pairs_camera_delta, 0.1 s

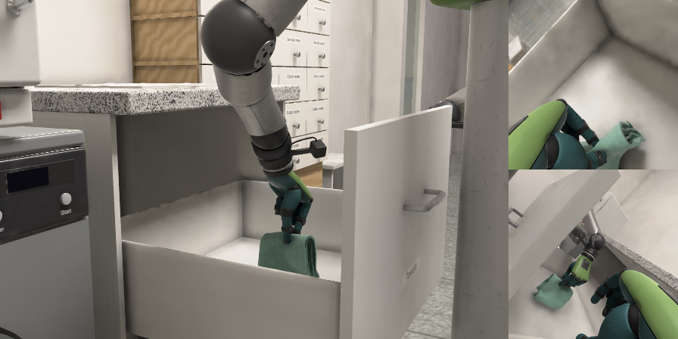R 306 -14 1233, -51 85 -13, -65 -49 -58, 29, tips 15 16 124, 15 77 125, 6 43 74, -10 40 66, -21 39 60. L 73 131 1070, -14 99 -3, -60 -11 -79, 0, tips 17 -33 125, 17 -52 126, 6 -45 63, -10 -43 56, -22 -42 51. Camera 923, 0 -99 -17

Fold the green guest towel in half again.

R: position x=+0 y=+0 z=+0 grip=+1 thumb thumb_x=+0 thumb_y=-1 thumb_z=+0 index index_x=+0 index_y=+0 index_z=+0 middle middle_x=+0 middle_y=+0 middle_z=+0 ring ring_x=+0 ring_y=+0 ring_z=+0 little little_x=+0 little_y=+0 little_z=+0 | L: position x=+1 y=+5 z=+2 rotation rx=+0.0 ry=+0.0 rz=+0.0 thumb thumb_x=+5 thumb_y=-41 thumb_z=-22 index index_x=+9 index_y=+40 index_z=-26 middle middle_x=+0 middle_y=+0 middle_z=+0 ring ring_x=+0 ring_y=+0 ring_z=+0 little little_x=+0 little_y=+0 little_z=+0
